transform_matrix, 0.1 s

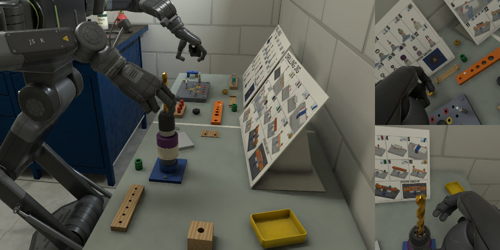R 422 -278 1016, 20 43 -88, 90 -43 0, 53, tips 15 13 124, 23 81 126, 6 81 125, -10 41 65, -22 39 59. L 432 273 971, 0 -1 -100, -100 0 0, 33, tips 15 -14 108, 16 -80 109, 6 -44 74, -10 -41 66, -22 -40 60. Base. Camera 595 -978 1334, -13 88 -46, 99 14 -1
right matrix: 0.378 0.904 0.200 0.422 0.798 -0.427 0.425 -0.278 0.470 -0.001 -0.883 1.016; gripper: 0.053; thumb: 0.015 0.013 0.124; index: 0.023 0.081 0.126; middle: 0.006 0.081 0.125; ring: -0.010 0.041 0.065; little: -0.022 0.039 0.059
left matrix: -0.001 -1.000 -0.001 0.432 -1.000 0.001 -0.006 0.273 0.006 0.001 -1.000 0.971; gripper: 0.033; thumb: 0.015 -0.014 0.108; index: 0.016 -0.080 0.109; middle: 0.006 -0.044 0.074; ring: -0.010 -0.041 0.066; little: -0.022 -0.040 0.060
base: 0.000 0.000 0.000

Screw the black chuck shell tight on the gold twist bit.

right matrix: 0.377 0.905 0.198 0.408 0.798 -0.425 0.426 -0.305 0.470 -0.002 -0.883 1.073; thumb: 0.014 0.013 0.124; ring: -0.010 0.041 0.066; little: -0.021 0.039 0.058
left matrix: -0.001 -1.000 -0.001 0.431 -1.000 0.001 -0.006 0.272 0.006 0.001 -1.000 0.972; middle: 0.006 -0.044 0.075; ring: -0.010 -0.041 0.065; little: -0.021 -0.040 0.060
